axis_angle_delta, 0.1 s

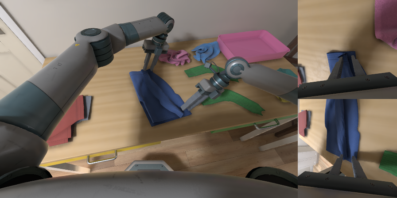R 434 -184 802, -19 53 -83, 27 -78 -56, 36. L 703 2 800, -10 28 -95, 31 -90 -30, 35. Base. Head 0 57. Camera 126 -2 1356, 54 0 -84, 0 -100 0

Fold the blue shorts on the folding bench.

right position: 0.4 -1.3 0.2; rotation: -0.91 -0.43 0.00 1.0
left position: 0.4 -1.1 0.4; rotation: -0.96 -0.26 0.00 3.6
base: 0.0 0.0 0.0
